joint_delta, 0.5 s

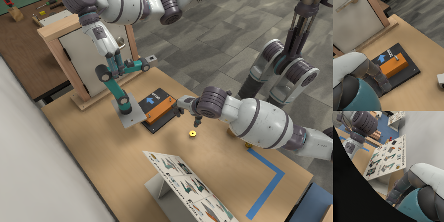R joints 63 22 -30 82 78 -101 -57, 724 -97 1090, 1 0 -100, -12 99 -1, 28, tips 22 34 153, 30 82 154, 6 83 155. L joints 23 33 -31 117 53 -74 -27, 497 72 853, 0 0 -100, -36 93 0, 70, tips 22 -13 153, 30 -103 155, 6 -103 155. Torso joints 554. Base. Camera 736 520 1577, -18 -58 -80, -93 38 -6

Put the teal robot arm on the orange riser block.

R595550325474698441283485t503526491i499482494m500490496 L499501500501500501500501t500500500i500499500m500499500 B500500500
